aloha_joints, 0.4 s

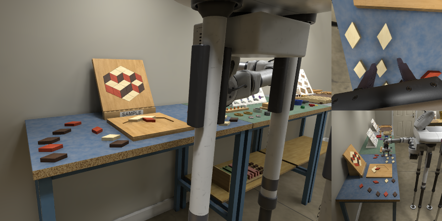R joints 98 97 -84 115 -81 93 -88, 579 -285 74, 0 0 -100, 96 27 0, 52. Torso joints 626. Base. Camera -232 492 300, 81 -54 -21, -55 -84 2
[1.711, 1.692, -1.458, 2.002, -1.415, 1.618, -1.541, 0.47, 0.626, 0.000, 0.000, 0.000]

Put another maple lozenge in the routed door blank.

[1.779, 1.642, -1.509, 1.941, -1.480, 1.603, -1.840, 0.47, 0.626, 0.000, 0.000, 0.000]
